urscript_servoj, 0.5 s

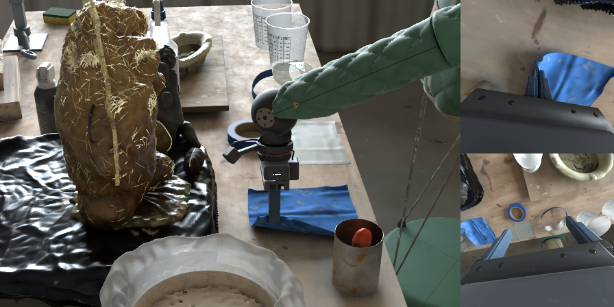R joints 114 20 -87 95 113 -98 77, 703 80 351, 0 0 -100, 0 -100 0, 110. L joints -23 122 2 114 98 -62 30, 632 597 47, 1 19 -98, -2 -98 -19, 2. Torso joints 519. Camera 760 1794 911, -3 -86 -52, -100 5 -1
servoj([1.9810, 0.3550, -1.5248, 1.6557, 1.9682, -1.7161, 1.3389]) # right
rq_move(0) # right
servoj([-0.4089, 2.1231, 0.0319, 1.9838, 1.7103, -1.0855, 0.5264]) # left
rq_move(250) # left
set_torso([0.519])

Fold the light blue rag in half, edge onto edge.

servoj([1.9816, 0.3512, -1.5253, 1.6537, 1.9679, -1.7167, 1.3410]) # right
servoj([-0.5383, 2.3277, 0.1613, 2.1118, 1.5093, -1.2318, 0.8774]) # left
rq_move(255) # left
